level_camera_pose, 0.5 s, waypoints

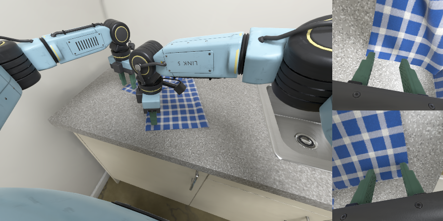R -42 362 320, 0 100 1, 5 1 -100, 44. L -165 359 506, 1 100 -2, 88 -2 -48, 44. Camera 396, 0 72 69, 100 0 0
R489590330500600501505501400044 L459590376501600498588498452044

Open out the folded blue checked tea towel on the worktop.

R489595330500600501505501400044 L458595377501600499588498452044
